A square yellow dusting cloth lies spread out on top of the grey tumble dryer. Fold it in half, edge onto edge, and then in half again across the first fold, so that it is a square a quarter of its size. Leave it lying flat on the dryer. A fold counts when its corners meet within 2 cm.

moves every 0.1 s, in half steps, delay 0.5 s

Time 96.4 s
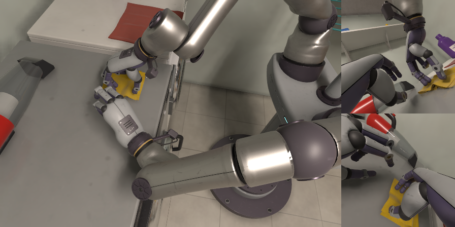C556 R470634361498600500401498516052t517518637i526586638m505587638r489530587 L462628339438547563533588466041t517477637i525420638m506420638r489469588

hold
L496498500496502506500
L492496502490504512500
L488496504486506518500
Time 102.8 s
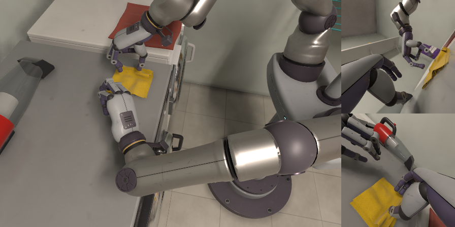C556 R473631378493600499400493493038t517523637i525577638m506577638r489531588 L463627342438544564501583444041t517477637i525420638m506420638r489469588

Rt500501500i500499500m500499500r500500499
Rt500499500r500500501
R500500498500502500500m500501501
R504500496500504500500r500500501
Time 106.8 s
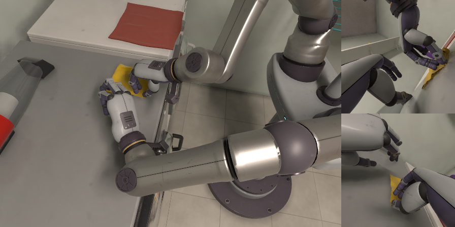C556 R483639360477597512415474545011t517538637i524566638m505565638r489530588 L463627343438544564501583444041t517477637i525420638m506420638r489469588

Rt500498501
hold
R500500502500500498500t500497501
R498492502498500496500t500495501i500502500m500502500
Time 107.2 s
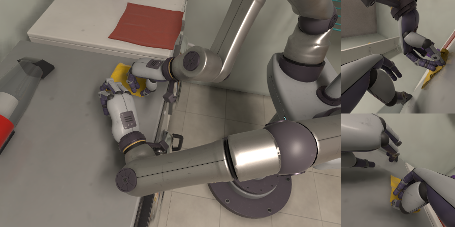C556 R481639361477597512415474545011t516538636i524566638m506565638r489530588 L463627343438544564501583444041t517477637i525420638m505420638r489469588

R492486502496498492500t500491500i501506500m500506500
R488484504494494490500t500498500i500502500m500502500
R486486506494490488500t500496499i500505500m500505500
R486488506494490488500t500500499i500502500m500502500
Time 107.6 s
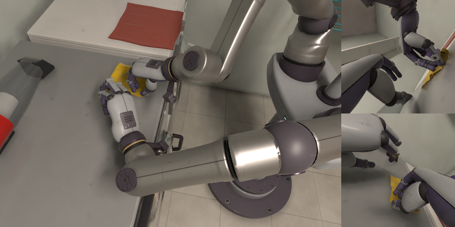C556 R481639361477597512415474545011t516538637i524566638m505565638r489530588 L463627343438544564501583444041t517477637i525420638m505420638r489469588

R486492504494490488500t500494500i501507500m500507500
R486498504494490488500t500499500i500502500m500502500
R484502504494490490500t500494500i501506500m500506500
R486504504496492492500t500490500i501510500m500510500
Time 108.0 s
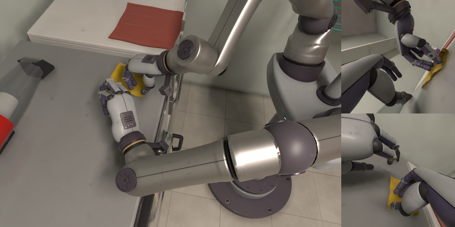C556 R480636361483598508412481544021t516532637i524570638m506569638r489530588 L463627343438544564501583444041t517477637i525420638m505420638r489469588

R492502502t500487500i501512500m500512500
hold
hold
hold
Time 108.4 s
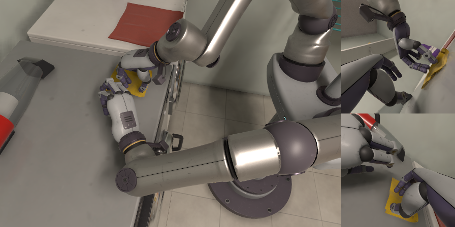C556 R477635362492600503408491537030t516528637i525575638m506575638r489530588 L463627343438544564501583444041t517477637i525420638m506420638r489469588

R504500498500504500500t500503500i500497500m500497500
R506502498500508498500t501508499m500497499r500500499
R508502500500508498500t500503500m500498500r500501500
R508500500500508500500t500504500i499494500m500495500r500501500
